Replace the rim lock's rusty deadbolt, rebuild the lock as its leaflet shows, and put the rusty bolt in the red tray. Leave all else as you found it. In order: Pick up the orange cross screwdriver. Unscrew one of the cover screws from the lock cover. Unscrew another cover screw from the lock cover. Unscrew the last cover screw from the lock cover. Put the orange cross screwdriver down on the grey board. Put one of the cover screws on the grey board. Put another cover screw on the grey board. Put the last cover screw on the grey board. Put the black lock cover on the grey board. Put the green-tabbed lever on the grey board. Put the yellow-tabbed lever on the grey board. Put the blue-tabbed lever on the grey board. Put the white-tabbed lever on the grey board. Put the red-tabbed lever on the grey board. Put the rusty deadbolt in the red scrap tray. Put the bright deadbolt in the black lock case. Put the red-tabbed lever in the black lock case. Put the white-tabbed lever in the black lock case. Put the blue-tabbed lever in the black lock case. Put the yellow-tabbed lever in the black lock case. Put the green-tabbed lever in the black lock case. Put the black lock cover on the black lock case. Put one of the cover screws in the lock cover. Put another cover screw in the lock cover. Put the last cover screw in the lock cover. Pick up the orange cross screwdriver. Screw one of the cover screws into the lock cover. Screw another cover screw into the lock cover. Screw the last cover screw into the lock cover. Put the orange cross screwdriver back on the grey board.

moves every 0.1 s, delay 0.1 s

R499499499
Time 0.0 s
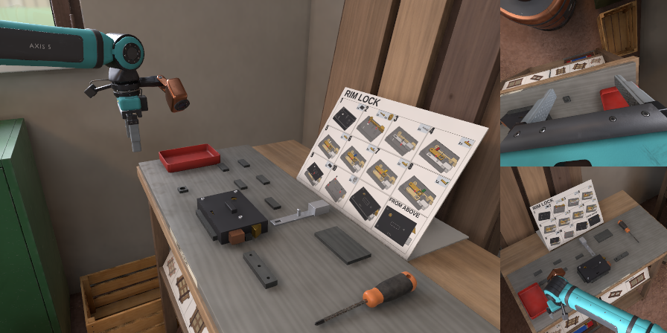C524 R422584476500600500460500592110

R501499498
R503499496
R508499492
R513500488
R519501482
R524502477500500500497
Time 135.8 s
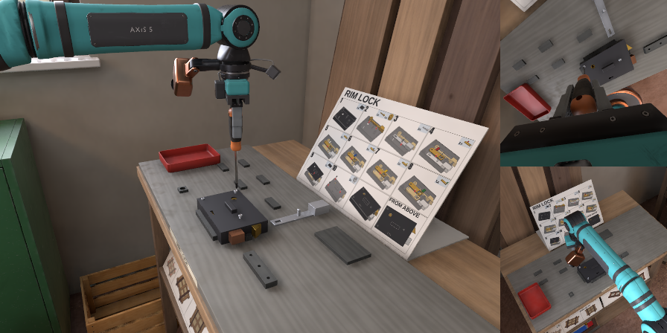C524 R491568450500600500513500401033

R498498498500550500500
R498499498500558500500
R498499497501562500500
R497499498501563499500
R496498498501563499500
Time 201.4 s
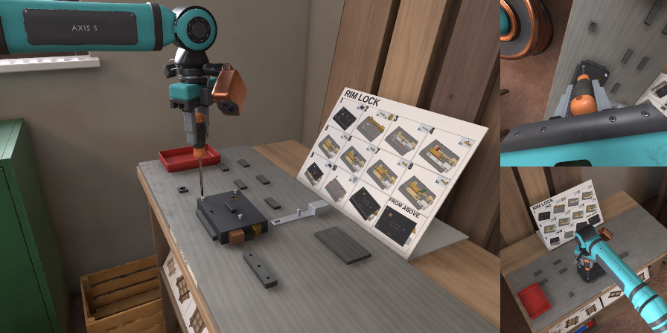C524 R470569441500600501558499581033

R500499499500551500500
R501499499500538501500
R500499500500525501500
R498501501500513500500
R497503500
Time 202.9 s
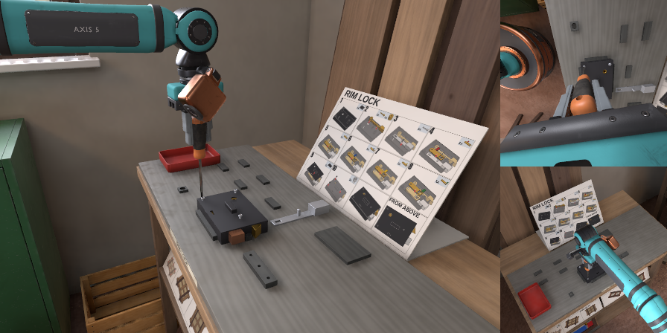C524 R470570441500600500580500559033

R500504500500451500500
R499504500500451500500
R499504500500452500500
R497504499501452499500
R499504499502451500500
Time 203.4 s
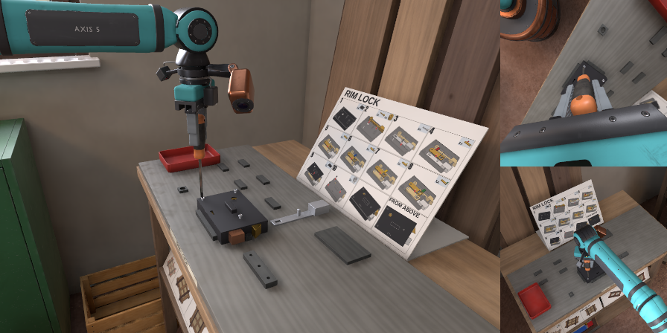C524 R470570441500600499520501598033

R499504500501451501500
R499504500501451501500
R499504500501451501500
R499504499502451501500
R498504499502451501500
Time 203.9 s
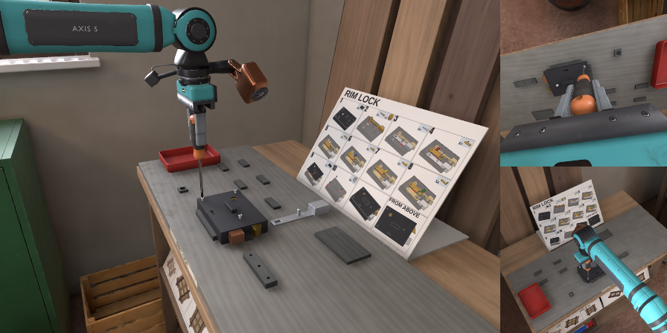C524 R470570441501600498448502586033

R498504499502452501500
R498504500501452501500
R499504500501451502500
R500504500501451503500
R500504500501451503500
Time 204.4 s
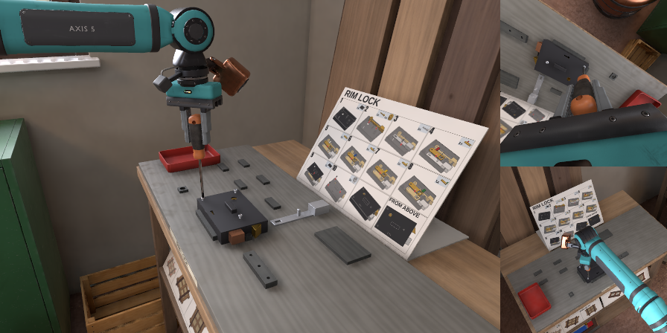C524 R470570440502600499404502529033

R500504500501451503500
R499504499501451502500
R499504499501452502500
R499504500500452502500
R499504501499451502500
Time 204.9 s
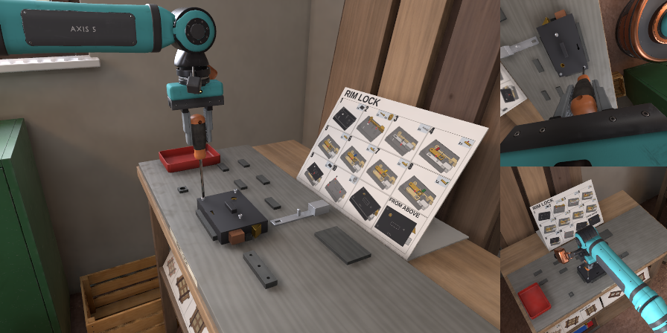C524 R470570440502600500410502457033

R498504500499451502500
R498504499500451502500
R498504498500452502500
R498504500499452502500
R498504501498456502500
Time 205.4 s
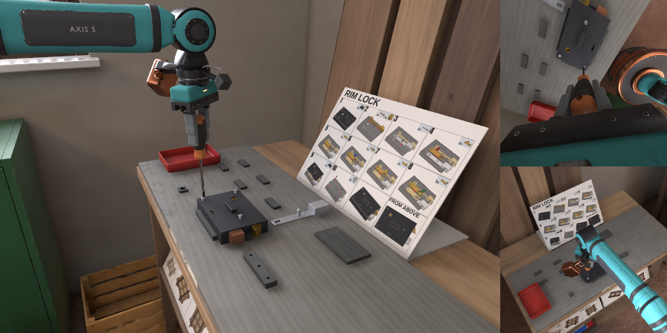C524 R471570440502600501462502407033

R498504501498461502500
R498504499499471502500
R499504499499480502500
R499505499499489502500
hold
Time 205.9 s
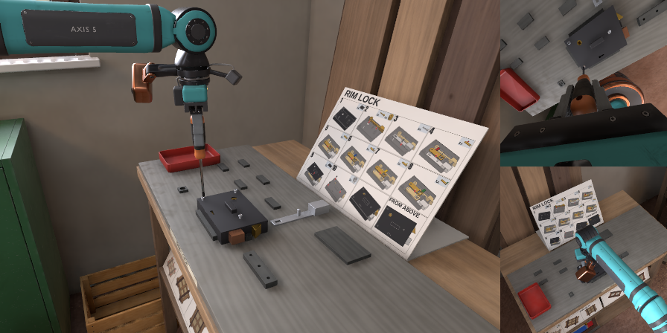C524 R470569441501600501514501401033

hold
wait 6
R498502498
R499499498
R499497498
R499494499
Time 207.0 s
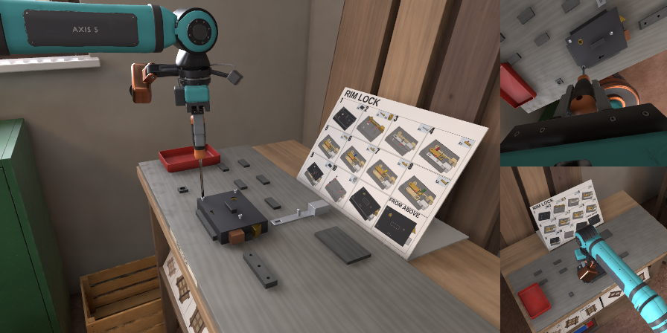C524 R471570440500600500519500402033

R498494499500505500500
R499496500500512500500
R499498500500524500500
R500499500500536500500
R498499500500548499500
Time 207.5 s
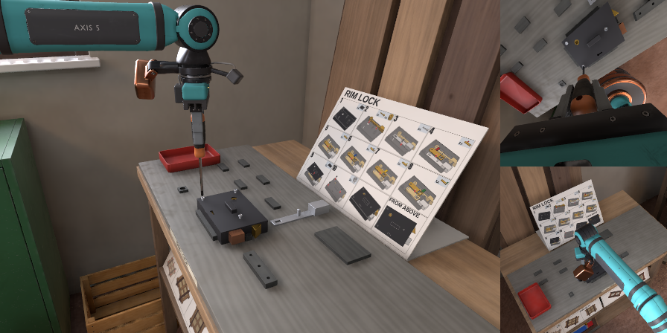C524 R471569440499600500500500400033

R497499499500556499500
R498498499500560500500
R498498498501562500500
R499498498501562500500
R498499500500563499500
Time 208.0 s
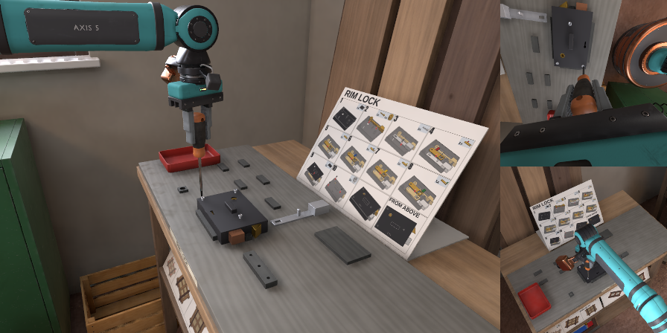C524 R470569440499600500423499436033

R498499500500563499500
R498499500500563499500
R499498499500562500500
R499498500500562500500
R499498500500562500500
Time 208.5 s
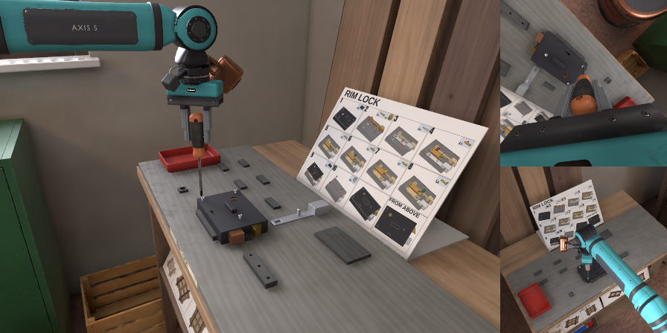C524 R470569440499600500404499527033

R498498500500563499500
R497498500500563499500
R499498502499562500500
R499498502499562500500
R500499501500562500500
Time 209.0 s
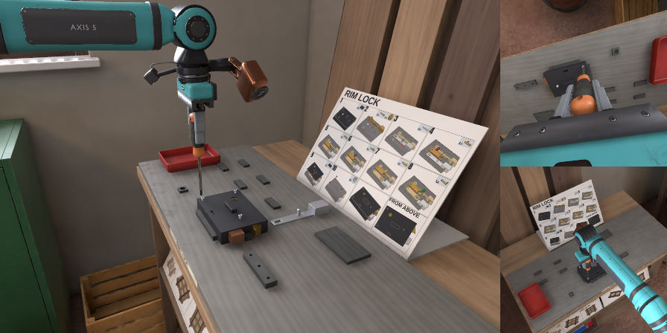C524 R470568441500600501467499594033

R500499500500563500500
R499499499500562500500
R499499501499562500500
R499499500499562500500
R499498499500563500500
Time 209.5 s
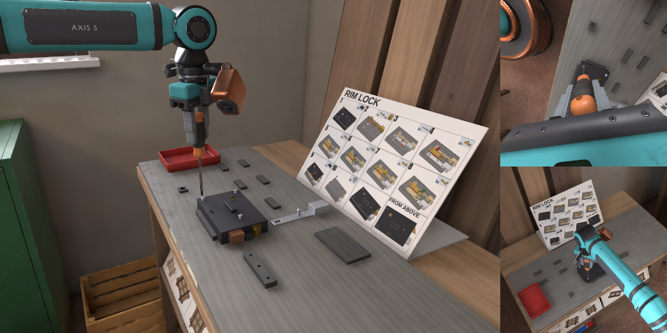C524 R470568441501600500559500581033

R500498499500563500500
R502498499500563501500
R502499500500562501500
R502499500500562501500
R499498499500561500500
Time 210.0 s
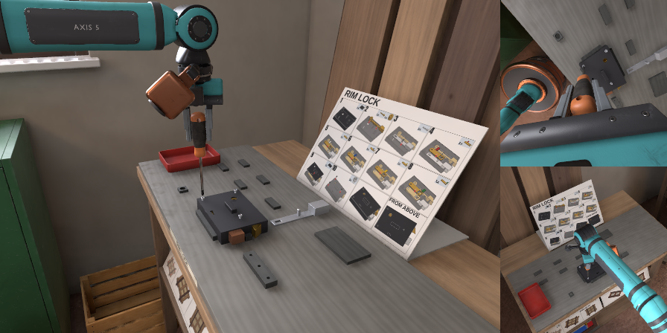C524 R471568441500600500600500498033

R499498499500557500500
R500499499500549500500
R500499498501537500500
R499499498501524500500
R498499498501513500500
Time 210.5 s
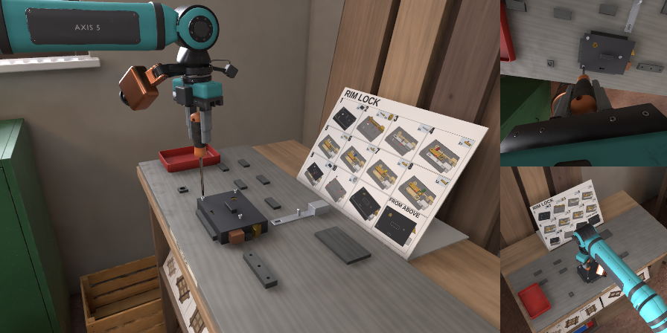C524 R471568441500600500571500430033

hold
hold
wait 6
R500501500
R500503500
R500505500
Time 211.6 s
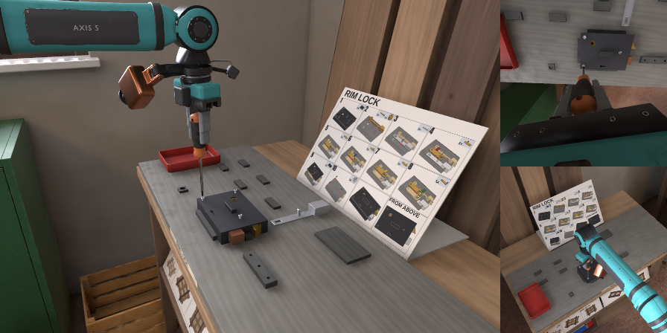C524 R471569440500600500566500424033

R499505500
R499503500500497500500
R499502500500492500500
R499502500500482500500
R499502500500473500500
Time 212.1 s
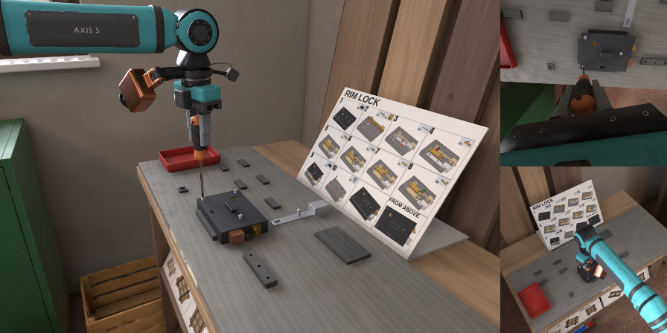C524 R471570441500600500568500427033

R499502501500464500500
R499502501500458500500
R499502501500454500500
R498502501500453500500
R498502501500452500500
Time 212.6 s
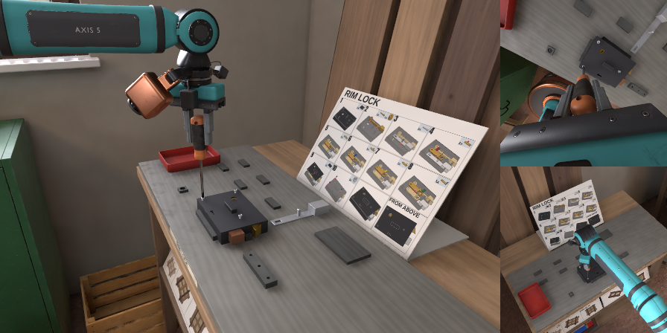C524 R471570441500600500596500472033

R498502501500452500500
R498502500501453500500
R498502500501453500500
R498502500501453500500
R497502501500453500500
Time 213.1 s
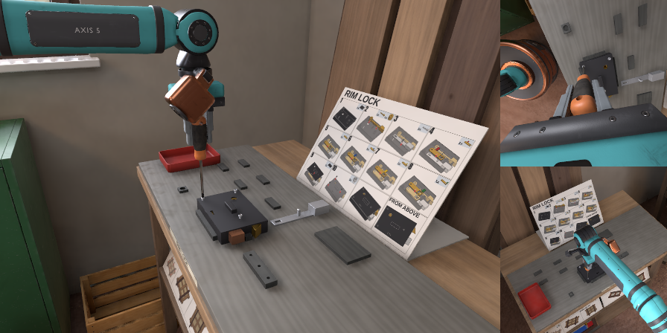C524 R470570441500600500590500543033

R497502499501453500500
R498502499501453501500
R498502499501452501500
R498501500500452501500
R498501500500453501500
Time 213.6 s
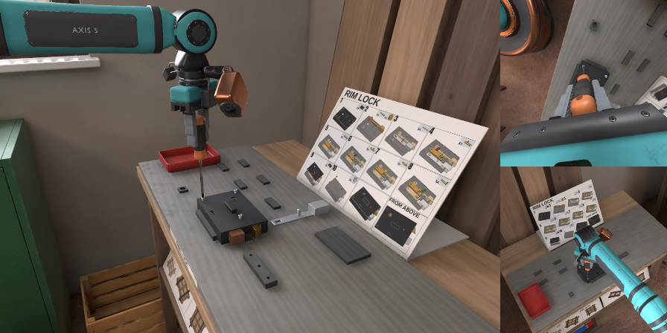C524 R470570441501600500540500592033

R498501498501453501500
R498501498501453501500
R498501498501453501500
R498501499500453501500
R498501499500453501500
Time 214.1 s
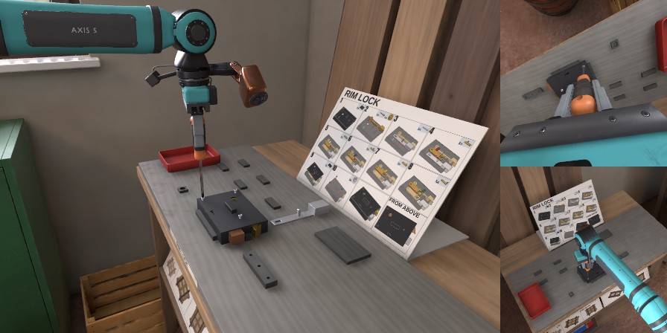C524 R470570441501600500469500595033

R498501499500452501500
R498501499500452501500
R499501499500453501500
R499501499500453501500
R499501499500453501500
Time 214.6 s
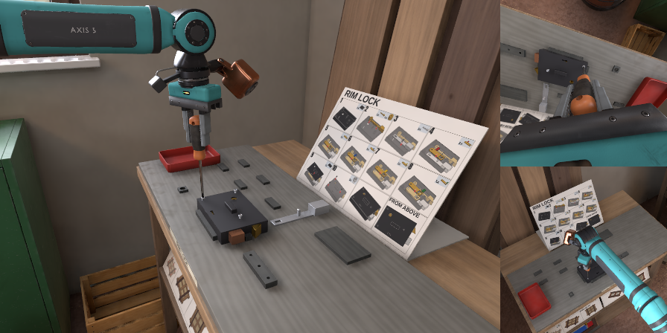C524 R470570441501600500414501551033

R499501499500453501500
R499501499500453501500
R499501499500453501500
R499501501499453501500
R500501501499453501500
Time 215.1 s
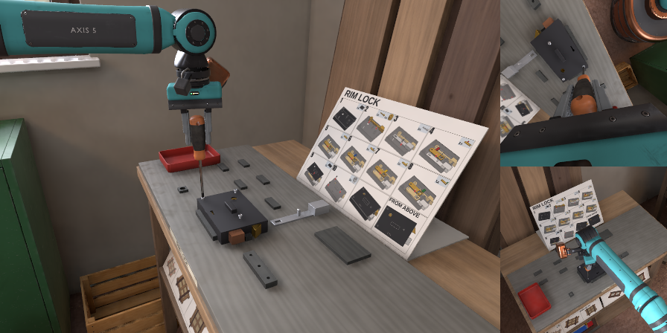C524 R470570440501600501402501481033

R500501501499452501500
R500501499500452501500
R500501499500453501500
R500501499500453501500
R500501499500453501500
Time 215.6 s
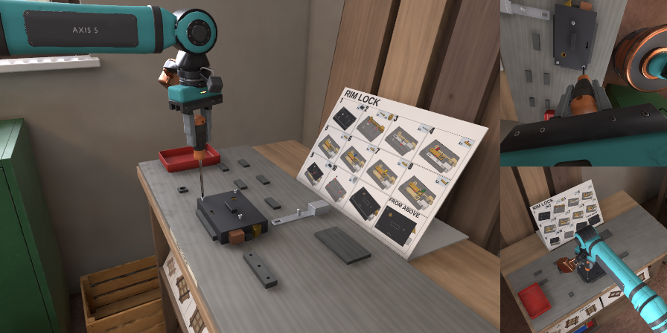C524 R470570440501600500439500421033

R500501500500453501500
R498501499500457500500
R498501501499463500500
R498501501499473500500
R499501501499481501500
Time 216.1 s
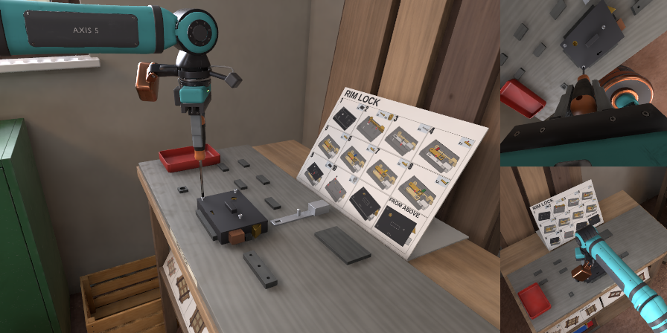C524 R470570440501600500502500400033

R499501499500490501500
R499501499
hold
hold
hold
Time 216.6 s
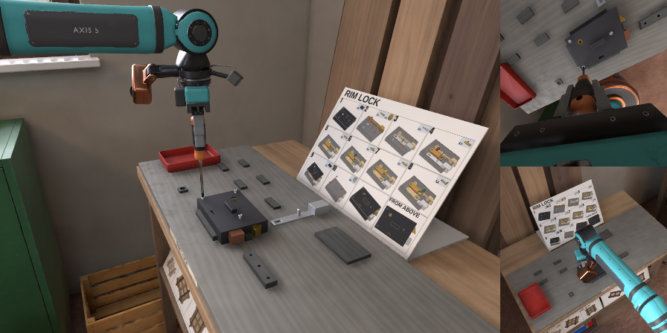C524 R471570441500600500518500402033

hold
hold
hold
hold
hold
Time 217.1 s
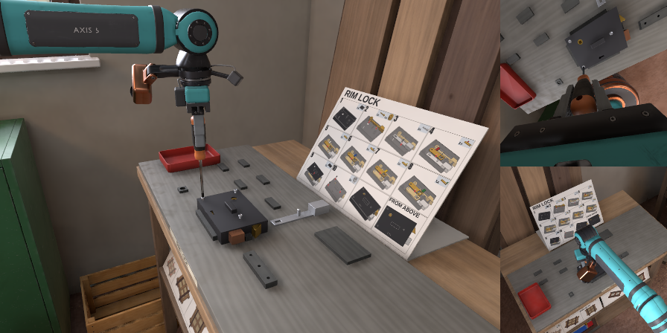C524 R471570441500600500518500402033

hold
R498498499
R498496499
R499494499
R499492500
